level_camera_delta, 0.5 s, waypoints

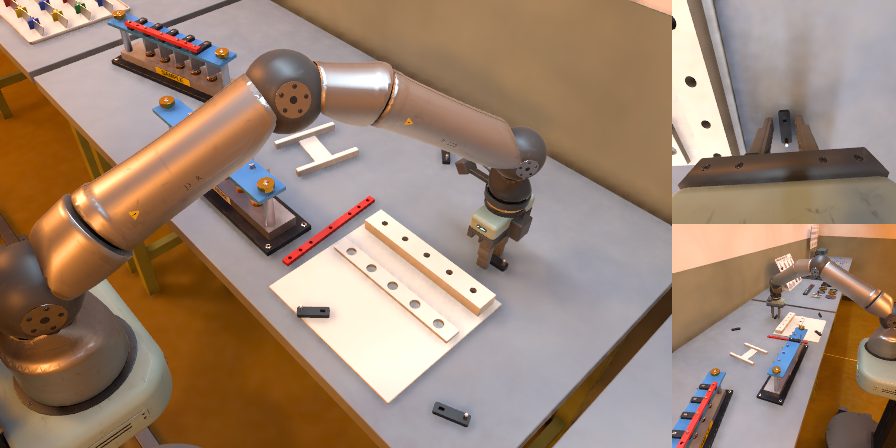R 262 769 669, 0 100 0, 72 0 70, 31. Camera 782, 0 72 70, 100 1 0

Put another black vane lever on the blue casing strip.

R500500500500500500469
